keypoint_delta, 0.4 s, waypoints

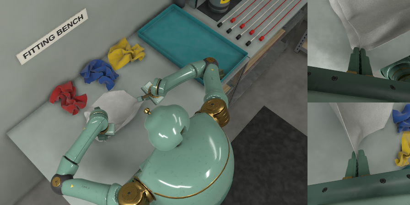R -25 1418 835, -30 91 29, -66 -41 62, 2. L -224 1420 618, -1 100 7, 100 1 3, 2. Base. Camera 2330, 1 87 49, 100 -1 0

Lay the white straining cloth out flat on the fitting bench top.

R556586448510503491515509486 L563587443496500499505500500 B500500500
